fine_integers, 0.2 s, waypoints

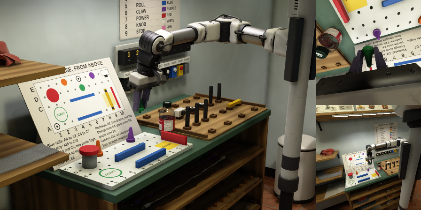R 557 420 133, 22 8 -97, -37 93 -1, 29. Base. Camera -830 1109 568, 85 -46 -27, -48 -88 1
55681,42007,13290,-5507,28524,561,2852,0,0,0

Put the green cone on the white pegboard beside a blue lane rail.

52168,46368,12125,-6077,28450,776,70,-1,-3,0
